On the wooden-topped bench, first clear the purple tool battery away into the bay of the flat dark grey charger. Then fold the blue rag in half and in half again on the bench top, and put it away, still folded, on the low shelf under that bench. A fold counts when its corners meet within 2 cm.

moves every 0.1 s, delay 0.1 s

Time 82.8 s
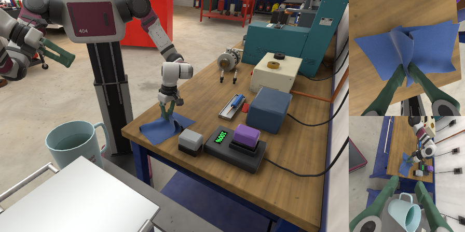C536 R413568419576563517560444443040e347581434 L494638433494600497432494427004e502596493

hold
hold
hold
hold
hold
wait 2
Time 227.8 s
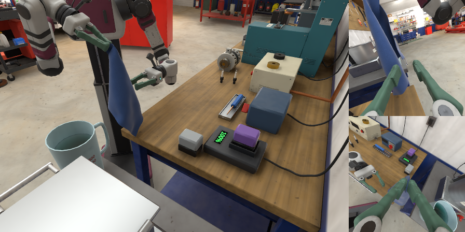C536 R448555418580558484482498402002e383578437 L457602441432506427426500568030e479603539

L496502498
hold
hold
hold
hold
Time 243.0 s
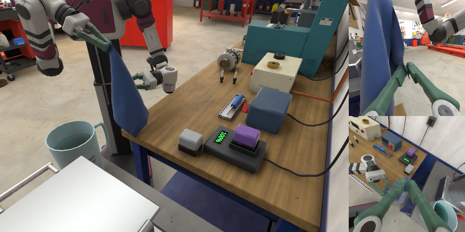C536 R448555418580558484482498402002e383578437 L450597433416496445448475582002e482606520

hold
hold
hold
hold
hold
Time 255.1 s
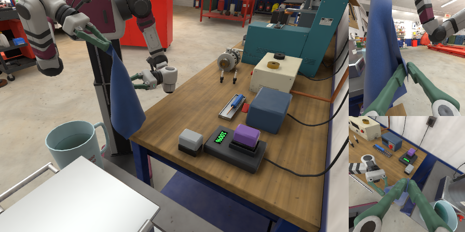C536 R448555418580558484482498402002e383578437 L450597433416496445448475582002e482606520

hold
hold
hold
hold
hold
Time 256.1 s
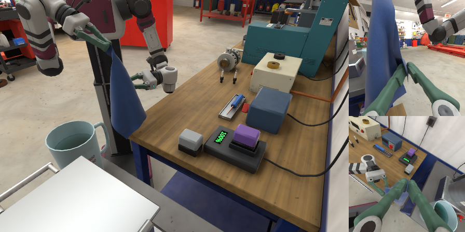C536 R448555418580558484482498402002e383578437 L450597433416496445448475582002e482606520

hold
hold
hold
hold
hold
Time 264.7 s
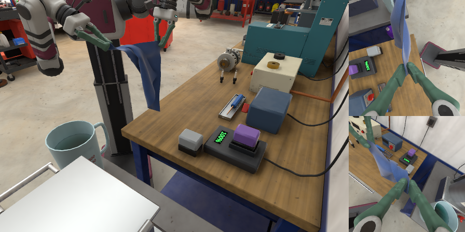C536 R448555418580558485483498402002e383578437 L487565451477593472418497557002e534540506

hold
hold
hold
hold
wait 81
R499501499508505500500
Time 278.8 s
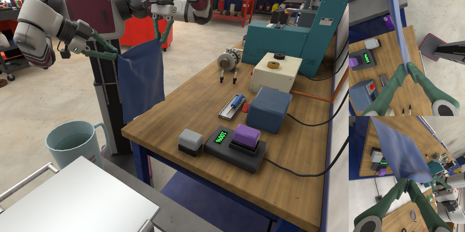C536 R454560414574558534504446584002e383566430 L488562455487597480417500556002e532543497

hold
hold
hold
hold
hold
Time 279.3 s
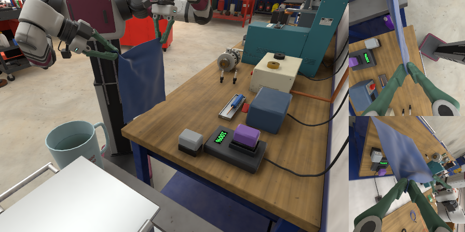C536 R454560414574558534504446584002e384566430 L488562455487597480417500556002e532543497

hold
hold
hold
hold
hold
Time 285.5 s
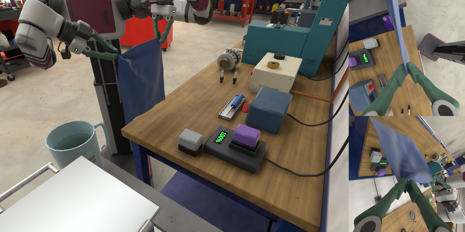C536 R453561415574558534503446584002e383567430 L487562456486597481417499556002e532543497

R494503505 L493501507502501502500
R494503505500499499500 L493501508502501502500
R494504506 L493501508502501501500
R493505506500499499500 L492501509502501502500
R492506507500498498500 L491502510502501502500
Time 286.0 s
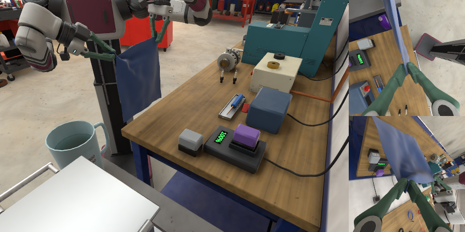C536 R450563418575556535501446584002e381572432 L482563461483597484418495557002e532544496

R492506508500498498500 L490503511502501502500
R492507508500498498500 L489503512503501502500
R491508508 L490504512503501503500
R491509509501499499500 L490505512503501503500
R490510511 L489506514503501503500
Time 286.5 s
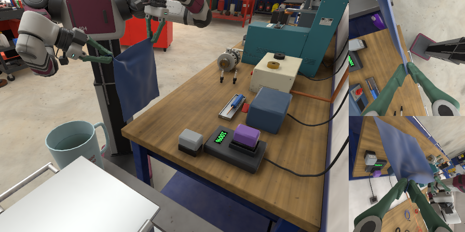C536 R446567423576554538497445584002e379579436 L477565467479597489419489558002e532547495

R490512511502499499500 L489509515504501502500
R490513511 L490511515504501503500
R491514510502500500500 L491512513504501503500
R493515508503500500500 L493513511504501502500
R495516505504501501500 L496515507503501502500
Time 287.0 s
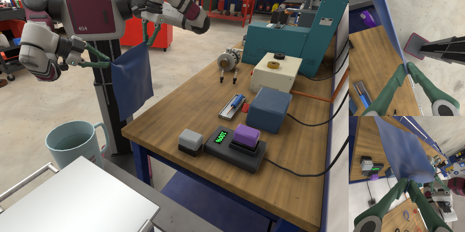C536 R442574429576551540496442582002e376586442 L472571473475597495421483558002e530552493

R497517502505502502500 L498516504503501502500
R498517501505503502500 L499516504502501502500
R499517501505503503500 L500516503502500502500
R499517501505503503500 L500516503502500501500
R499515501505503502500 L500515502
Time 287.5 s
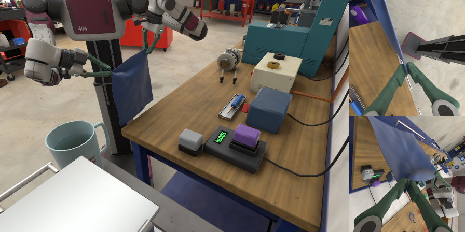C536 R440583430576549542501434575002e375591447 L471580474471596499422477558002e528561498

R499514500505502502500 L500513501
R501512499504502503500 L501512500499499499500
R502511499503502503500 L502511499
R502510499503502502500 L502510499
R502509499503502501500 L502509499499499499500
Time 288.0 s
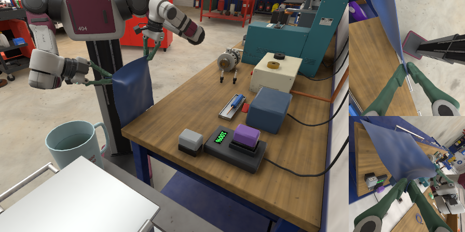C536 R441590430576549543507429570001e374594450 L471587474472596499421478558002e527567502

R502508499503502501500 L502508499
R502507499502501502500 L501507499
R501507499502501502500 L501506499500500499500
L501503499
R500501500 L500501500
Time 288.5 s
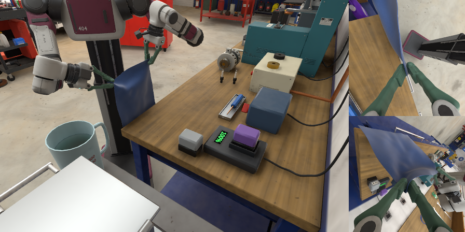C536 R442594429576549543511426566002e374595452 L472591474474597498421480557002e526570505

hold
hold
hold
hold
hold
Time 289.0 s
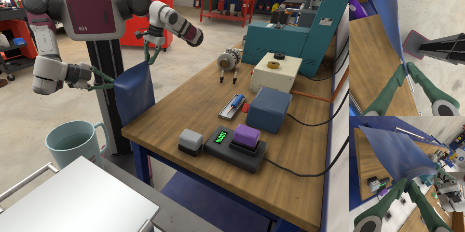C536 R442594429576549543511426566002e375595452 L472591474474597498421480557002e526571505

hold
hold
hold
hold
hold
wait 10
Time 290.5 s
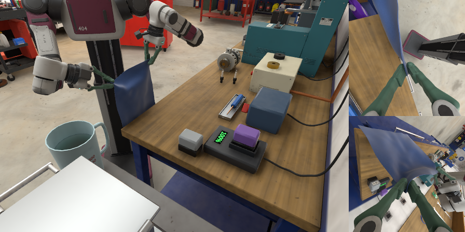C536 R442594429576549543511426566002e374595452 L472591474474597498421480557002e526570505

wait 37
R502501498501501500500 L503501498499500499500
R505503496502502501500 L506503496499500498500
R507503495502502501500 L507504496499499498500
R507503495501502501500 L507504495498499497500
R508504495501502502500 L508504494498500496500
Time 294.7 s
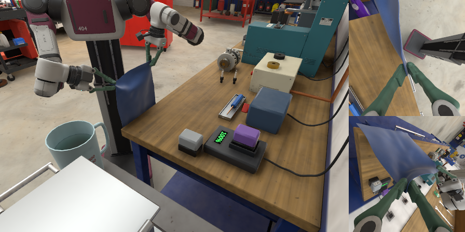C536 R444595427576549543513424564002e375594451 L475592472477597496420483557002e526569507

R509505494502502502500 L509504494498500496500
R510506493503503502500 L511505493498499496500
R511506492502504502500 L512506492498499496500
R512506491502504502500 L513507492498499496500
R512507490503504502500 L514507491498499495500
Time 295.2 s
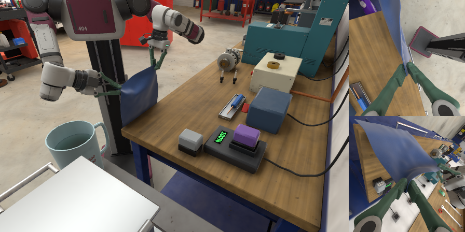C536 R450599423577550541520422559002e379591449 L481596468485599492418492557002e527568510

R513507490503504502500 L515507490498499495500
R514508490502505502500 L515508490499500496500
R516508490502505502500 L516508490499500497500
R516508490502505503500 L516508490498499497500
R514507490502505503500 L515507490498499497500
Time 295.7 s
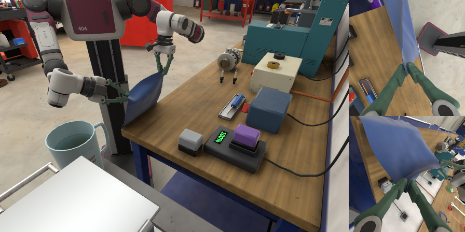C536 R458603418577551538527420554002e382588446 L489600463491599491417498556002e527568511

R512506490502505502500 L514506491499499497500
R511506490501505501500 L512506491499499497500
R511505491501505501500 L511505491
R511505492501505501500 L511505493499500498500
R510504493500505501500 L511504494
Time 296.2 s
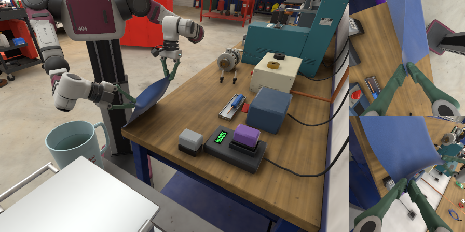C536 R465606413579552533534419548002e386583443 L496603457495599489417502555002e527568512

R508503495500504501500 L509504494500499498500
R507503495501503501500 L507503495
R506503495501503501500 L506502495499500499500
R505502495501503501500 L506502496499500499500
hold
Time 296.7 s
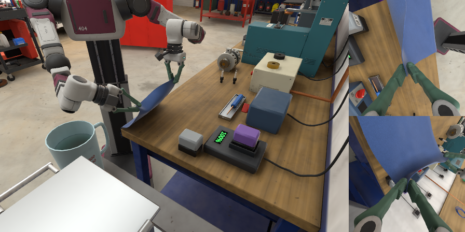C536 R469608410580553528538419545002e388580441 L501605454498599488416505555002e527569512

L501500500
hold
hold
hold
R500501500
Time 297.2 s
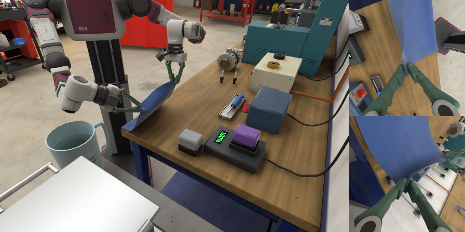C536 R469608409580553528539419544002e388579441 L502606454498599488416505554002e527569512

hold
L500500500
hold
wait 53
R500496500 L500496500
R500492500 L500493500
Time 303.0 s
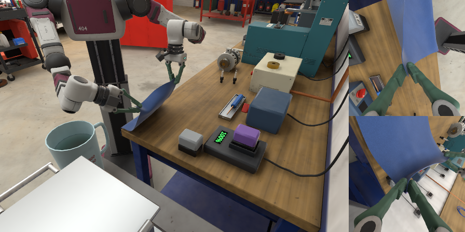C536 R469608409580553528539419544002e388579441 L502605454498599488416505554002e527568512

R500491500 L499492500
R499492500 L500491500
R499492500 L500491500
R500492500 L500493500
L500496500
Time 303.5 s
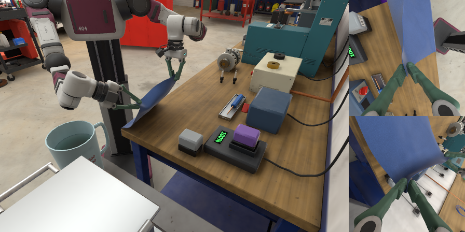C536 R469604409580554528539419544002e388579441 L502601454498599488416505554002e529565511

hold
hold
hold
hold
hold
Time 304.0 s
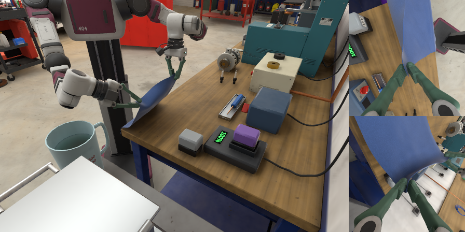C536 R469603409580553528539419544002e388579441 L502600454498599488416505554002e529565510

hold
hold
hold
hold
hold
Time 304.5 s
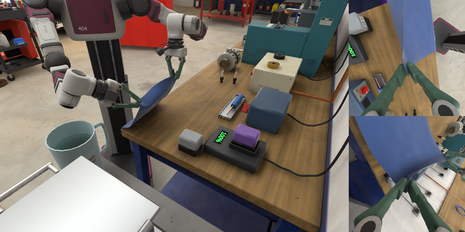C536 R469603409580553528539419544002e388579441 L502600454498599488416505554002e529565510

hold
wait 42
R500498500499500500500 L502499499
R500497499498499499500 L504499497
R501497499498498499500 L506499496
R501496499498498499500 L507498495
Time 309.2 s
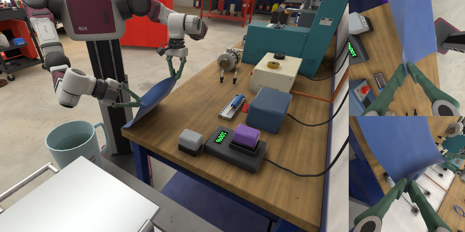C536 R470602409580553528538420546002e389578440 L503600453498599488416505554002e529564510

R501496499498499499500 L508498495
R501496499 L507499496
R501496500499499500500 L506499496
R500497500 L505499497
L503499498
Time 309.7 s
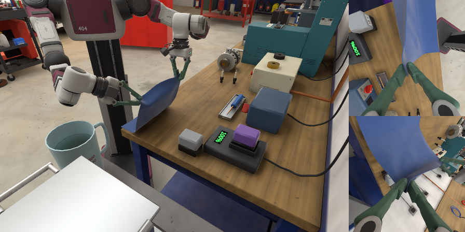C536 R470600409580553528536421549002e389577439 L507599450498599488416505554002e529563509

hold
hold
hold
hold
hold
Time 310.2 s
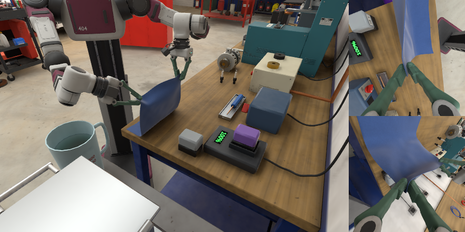C536 R470600409580553528536421549002e389577439 L507599450498599488416505554002e529563509

hold
hold
hold
hold
hold
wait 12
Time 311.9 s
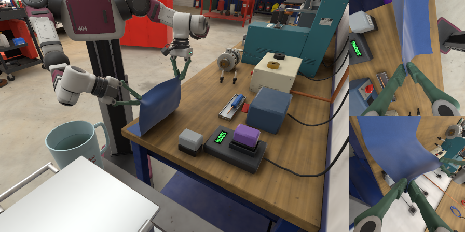C536 R470600409580553528536421549002e389577439 L507599450498599488416505554002e529563509

hold
hold
hold
hold
hold
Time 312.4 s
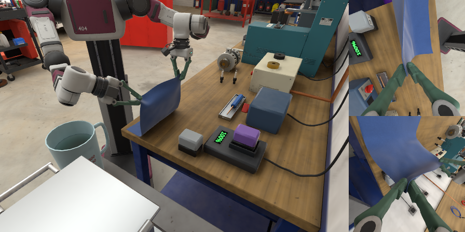C536 R470600409580553528536421549002e389577439 L507599450498599488416505554002e529563509

hold
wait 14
R503501498499502499500 L502502499500500499500
R506502496499504499500 L505504498500500498500
R507503496499504499500 L506505497499500497500
R508504496499504499500 L506506497499500497500
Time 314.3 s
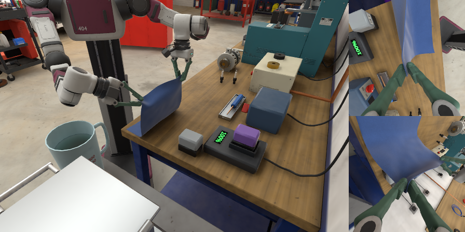C536 R472601407581553525537421549002e389577440 L509600449500599488416507555002e529564509

R507505496499505499500 L505507497499501497500
R507505496499506499500 L505508498499501497500
R507507496500506499500 L505508498499500497500
R507509496501505500500 L506509498499500497500
R507511496503505500500 L506511497498500497500
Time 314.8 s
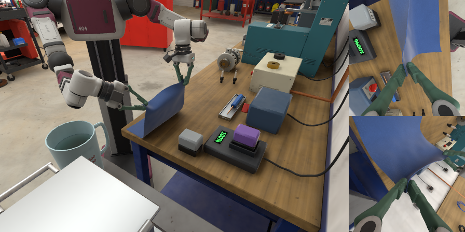C536 R477605405584552516540420545002e391578442 L512605448506599486418513555002e528567510

R507512496504506500500 L505513497498500497500
R504514497504506501500 L503514499498500496500
R500515499504505501500 L501514501498500496500
R497515502505504501500 L497515504498500496500
R495516504505503501500 L495516506498500496500
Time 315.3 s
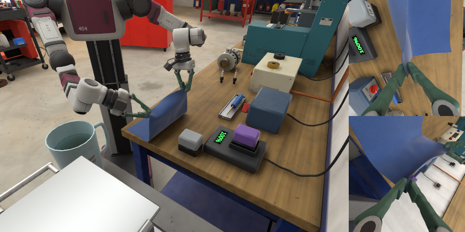C536 R478612404585551512545418535002e393577442 L514613447512598482419520555002e526571512

R493516506505501502500 L493515507498500497500
R491514507505500502500 L492514508499500498500
R489514508505499502500 L490513509499500498500
R488513509505498501500 L488513510499500498500
R487513510504498501500 L487512510499500498500
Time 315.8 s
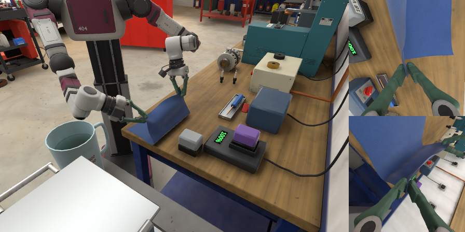C536 R474620408584552517547416527002e391581444 L509621452517596479420526554002e521578517

R487512510504498502500 L487512510
R487512509505498502500 L488512510499501499500
R488512509504497502500 L489512510
R489512509504497502500 L489512509
R489511508504498502500 L489512508499500500500
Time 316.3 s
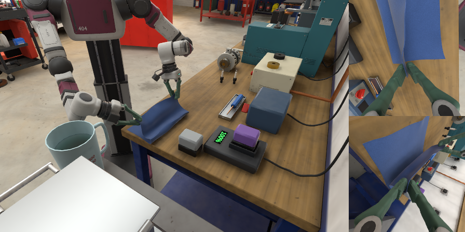C536 R466628414581553525549415522002e387585446 L502629458519596477421529554002e513587525

R489510508504499502500 L489511508
R490510508504499502500 L490510509
R491509508503498502500 L490509508500500499500
R491509507503498502500 L491509507
R491508506503499502500 L492508507
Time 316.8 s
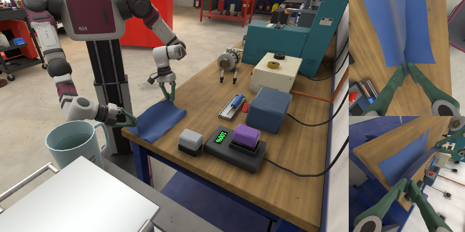C536 R461633418578554531551416517002e384588447 L496634462520595477421530554002e505593531

R492507506503499502500 L492508506499500501500
R493506505503499502500 L493507506
R494506505503499501500 L494506506
R494506505502499501500 L494506505
R494505504502499501500 L494506505
